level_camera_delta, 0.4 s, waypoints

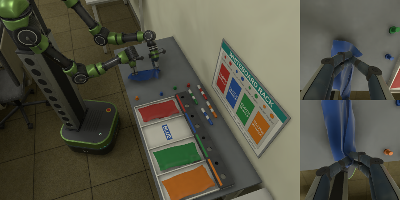R -177 1134 1150, 4 100 -4, 29 -5 -95, 0, tips 0 -5 142, 12 7 144, -12 7 144. L -18 1134 1197, 6 100 -3, 29 -5 -95, 0, tips 0 5 145, 12 -3 147, -12 -4 147. Base. Camera 1227, -4 78 62, 100 6 0

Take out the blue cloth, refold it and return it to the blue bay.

R508504477493500500500t500519489i500484492m500484492 L506505478493500499500t500472482i500523487m500522488
